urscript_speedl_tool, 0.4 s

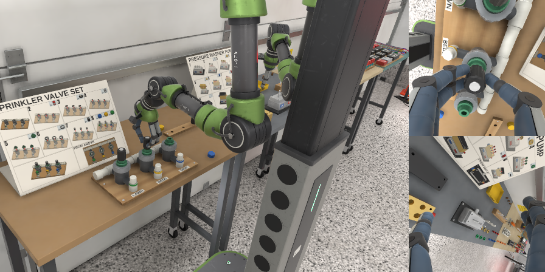R 333 531 1571, -8 71 70, -8 -70 71, 126, tips 0 -75 146, 12 74 147, -12 74 147. L -138 657 1053, 3 100 -2, -83 3 55, 21, tips 0 19 145, 12 -18 146, -12 -19 147. Camera 792, 5 50 86, 99 -11 0

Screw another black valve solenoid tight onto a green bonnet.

speedl(in_tool([0.000, 0.000, -0.001, 0.00, 0.00, 0.00]), a=5) # right
rq_move(0) # right
set_thumb([0.000, 0.000, 0.000]) # right
set_index([0.000, 0.000, 0.000]) # right
set_middle([0.000, 0.000, 0.000]) # right
speedl(in_tool([0.000, -0.001, 0.001, -0.06, -0.01, -0.58]), a=5) # left
rq_move(198) # left
set_thumb([0.000, 0.021, 0.004]) # left
set_index([0.000, -0.019, 0.003]) # left
set_middle([0.000, -0.024, 0.004]) # left
